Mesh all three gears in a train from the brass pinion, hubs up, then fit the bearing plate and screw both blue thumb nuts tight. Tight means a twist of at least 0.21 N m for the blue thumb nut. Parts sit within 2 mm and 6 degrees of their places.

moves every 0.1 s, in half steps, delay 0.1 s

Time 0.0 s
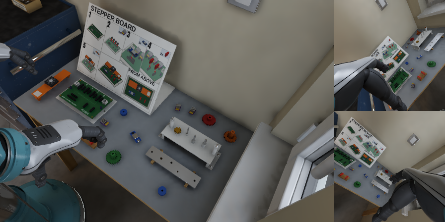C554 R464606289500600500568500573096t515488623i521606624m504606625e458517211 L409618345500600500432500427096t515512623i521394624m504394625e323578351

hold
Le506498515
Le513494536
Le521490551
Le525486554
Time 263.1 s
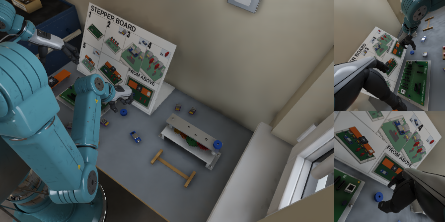C554 R470686380500600500575500567030t515516624i516578626m506544574e457646290 L413655401500600500405500467096t515512623i521394624m504394625e322631392

R500522498500480500500t500504500i500495500m500500499
R500524500500482502500t500499500i500501500m500500501
R502524500500486502500
R502522498500490500500i499502500
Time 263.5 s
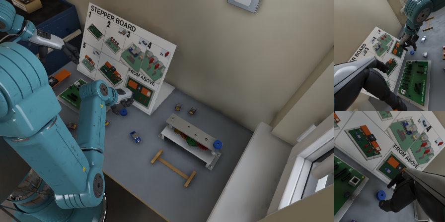C554 R470691380500600499565500576026t515518624i516575625m506544574e461645288 L413655401500600500405500467096t515512623i521394624m504394625e322631392

R500520498
R500518500
R500512500
R500508500
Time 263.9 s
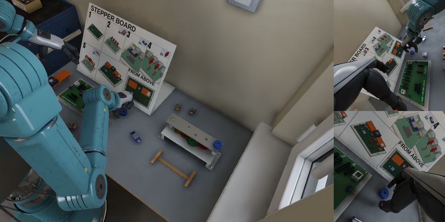C554 R471695379500600499562500578028t515517624i515577626m506544575e462645287 L413655401500600500405500467096t515512623i521394624m504394625e322631392

R500506500
hold
hold
hold
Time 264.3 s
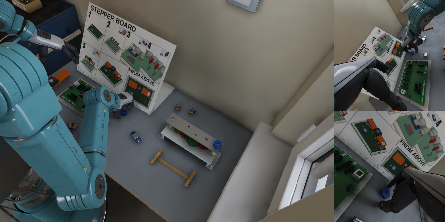C554 R471696379500600499562500578028t515517624i515577626m506544575e461645287 L413655401500600500405500467096t515512623i521394624m504394625e322631392

R498500502t500501500i500498500m500500499
R498502502t500506500i501494499m500500498
R498502502t500505501i500495500m500500499
Rt500501500i500499500
Rt500504499i500495499
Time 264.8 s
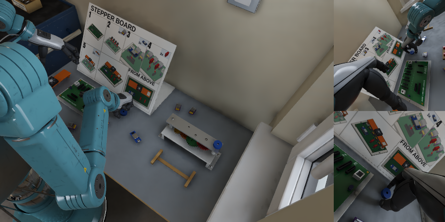C554 R470696380500600500562500578022t515521625i515572625m506544573e461645288 L413655401500600500405500467096t515512623i521394624m504394625e322631392

Rt500503500i500496500m500500501
Rt500503500i500497500
Rt500500501i500501501
Rt500501500i500499500
Rt500505499i500494499m500500498
Rt500504500i500496500m500500501
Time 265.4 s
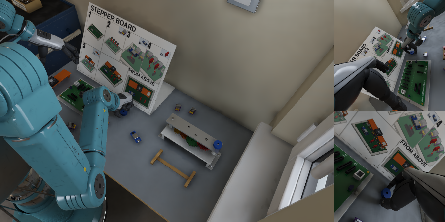C554 R470696380500600500562500578017t516524624i515569625m506543574e461645288 L413655401500600500405500467096t515512623i521394624m504394625e322631392

Rt500503499i500497499m499500500
Rt500506499i501494499m500500498
Rt500510498i501491498
Rm501500497
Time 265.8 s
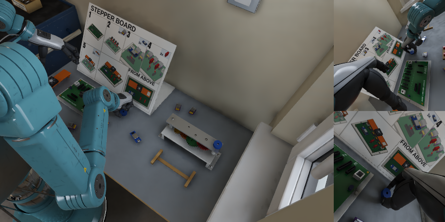C554 R470696380500600500562500578014t515527624i516567625m506543572e461645288 L413655401500600500405500467096t515512623i521394624m504394625e322631392

Rt501510498i501491498m500500497
Ri501490498m500500497
Rm500500497
Rm500500497
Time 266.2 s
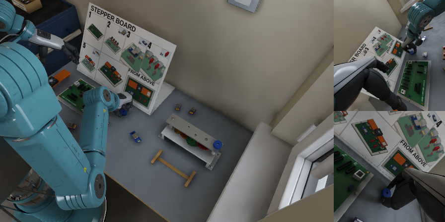C554 R470696380500600500562500578012t515527624i515566625m506544569e461645288 L413655401500600500405500467096t515512623i521394624m504394625e322631392

hold
R500498500m500500497
R500488498500498500500
R502474498
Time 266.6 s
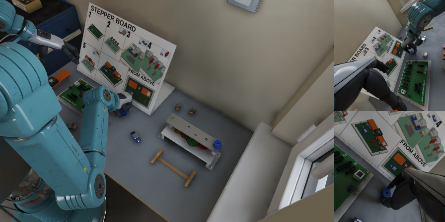C554 R470696380500600500562500578013t515527624i515566625m507544566e461645288 L413655401500600500405500467096t515512623i521394624m504394625e322631392

R503462496500496500500m500501498
R505452495500494500500
R512446490500492500500
R520446485500488500500
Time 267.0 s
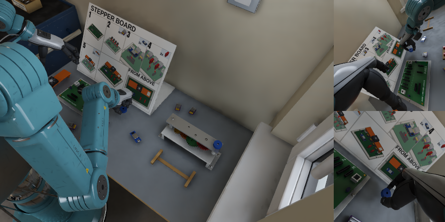C554 R471687379500600500559500580013t515527624i515566625m507545563e465643286 L413655401500600500405500467096t515512623i521394624m504394625e322631392

R529450478500488500500
R536452475500488500500e555466471
R540454473500488500500
R540458473500488500500
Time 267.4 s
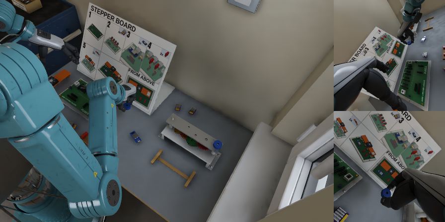C554 R478676374500600500552500585013t515527624i515566625m507545563e476636280 L413655401500600500405500467096t515512623i521394624m504394625e322631392

R542460476500488500500t502509498i501492498
R546462476500490500500
R552466477500490502500
R555468480500488502500i501491498
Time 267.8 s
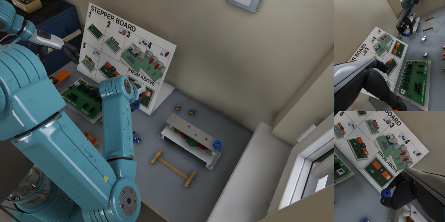C554 R487668369500600500545500589013t516527624i515566625m507545563e486627274 L413655401500600500405500467096t515512623i521394624m504394625e322631392

R557472480500488500500
R557478480500488498500
R557486480500490500500
R557490480500490500500
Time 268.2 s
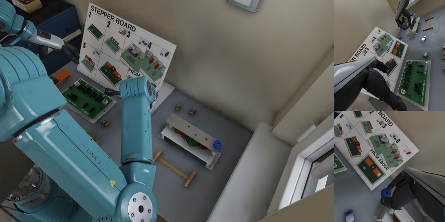C554 R499662364500600500536500593013t516527624i515566625m507545563e492616268 L413655401500600500405500467096t515512623i521394624m504394625e322631392

R559494482498490500500
R561496486498490498500t500508498i501492498
R556498490500492498500i501493498
R550498493500492500500
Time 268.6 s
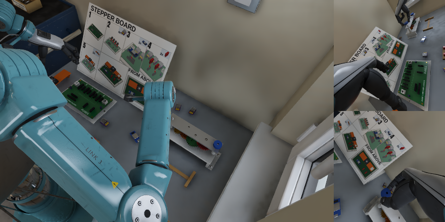C554 R512661361500600500529500596013t516527624i515566625m507545563e496609266 L413655401500600500405500467096t515512623i521394624m504394625e322631392

R537500495500494500500
R525500497500496500500t501509498i502491498
R512500498t501510498
Ri502490498
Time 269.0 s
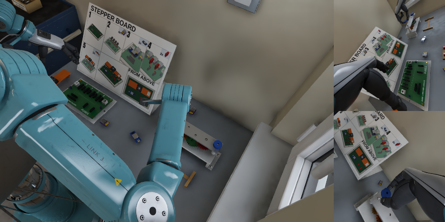C554 R519661360500600500526500597013t515527624i515566625m507545563e498607267 L413655401500600500405500467096t515512623i521394624m504394625e322631392

Ri501490497
hold
Rt501509498
hold
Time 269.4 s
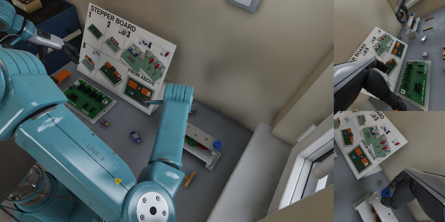C554 R519661360500600500526500597013t515527624i515566625m507545563e498607267 L413655401500600500405500467096t515512623i521394624m504394625e322631392

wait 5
R498502500
R498506498
R498512498
R499518496
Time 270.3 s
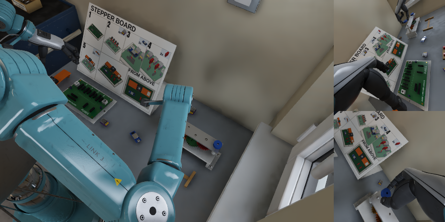C554 R518662360500600500526500597013t515527624i515566625m507545563e498607266 L413655401500600500405500467096t515512623i521394624m504394625e322631392

R498518498
R498518500
R500516502
R500514502
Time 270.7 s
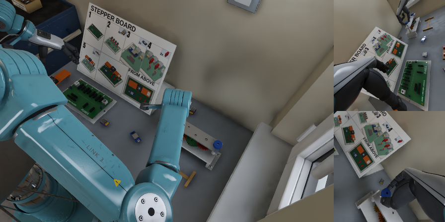C554 R518666359500600500526500597013t515527624i515566625m507545563e497608267 L413655401500600500405500467096t515512623i521394624m504394625e322631392

R500510500
R500506498
hold
R500502500
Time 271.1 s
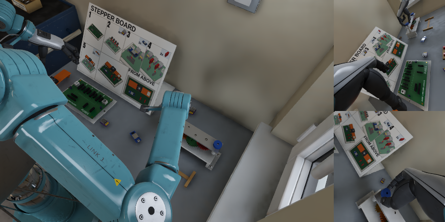C554 R518668359500600500526500597013t515527624i515566625m507545563e496609267 L413655401500600500405500467096t515512623i521394624m504394625e322631392

hold
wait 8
R500500502
R502500502
hold
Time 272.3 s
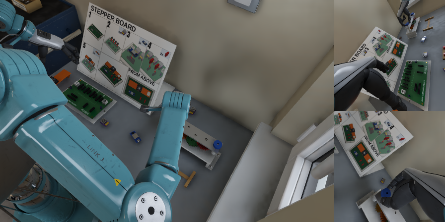C554 R518668360500600500526500597013t515527624i515566625m507545563e497609267 L413655401500600500405500467096t515512623i521394624m504394625e322631392

R500502500
R500504500
R500504500
hold
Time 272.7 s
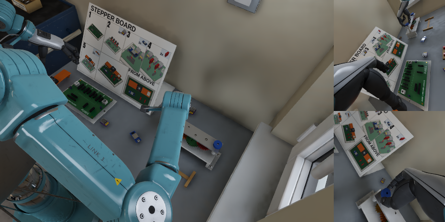C554 R518668360500600500526500597013t515527624i515566625m507545563e497609267 L413655401500600500405500467096t515512623i521394624m504394625e322631392

R500502500
R500502500
R500504500
hold
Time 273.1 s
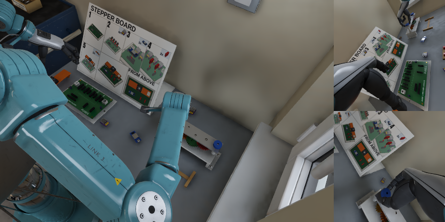C554 R518669360500600500526500597013t515527624i515566625m507545563e497609267 L413655401500600500405500467096t515512623i521394624m504394625e322631392

R500502500
R500502500
hold
R502502500
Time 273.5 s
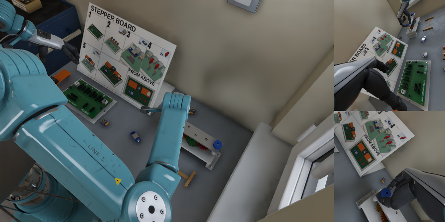C554 R518670360500600500526500597013t515527624i515566625m507545563e496609267 L413655401500600500405500467096t515512623i521394624m504394625e322631392

R502504500
hold
R500502498
R500504500
hold
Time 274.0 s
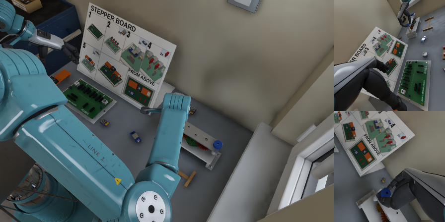C554 R518670360500600500526500597013t516527624i515565625m507545563e496610267 L413655401500600500405500467096t515512623i521394624m504394625e322631392

R500500500
Rt501511497i501492498
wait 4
Rt500509498i501491498
Rt500503499i500498499m500500501
Rt500495500i500505500m500500502
Rt498496500i502504500m500500503
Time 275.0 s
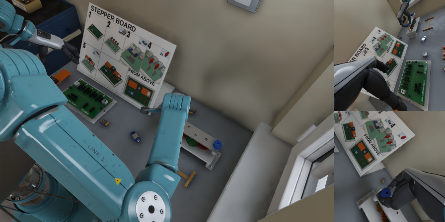C554 R518670360500600500526500597015t516526624i515567625m507545564e496610267 L413655401500600500405500467096t515512623i521394624m504394625e322631392

Rt492498500i508502500m500500503
Rt486503500i513497500
Rt485507500i515493500m500500502
Rt490508500i509493500
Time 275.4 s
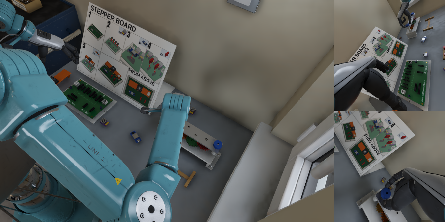C554 R518670360500600500526500597014t502526624i528567625m507544567e496610267 L413655401500600500405500467096t515512623i521394624m504394625e322631392

Rt498509500i502492499m500500502
Rt505510499i496491498
Rt508510499i494490498
Rt508505500i495493499
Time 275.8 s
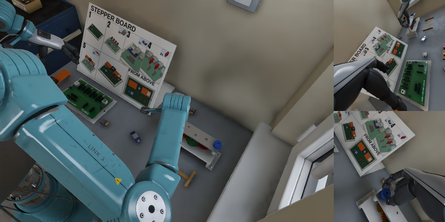C554 R518670360500600500526500597003t501535624i530560625m507544569e496610267 L413655401500600500405500467096t515512623i521394624m504394625e322631392

Rt508504500i495494498
Rt509504499i494494497m500500501
Rt510504499i493495497
Rt511504498i493494497
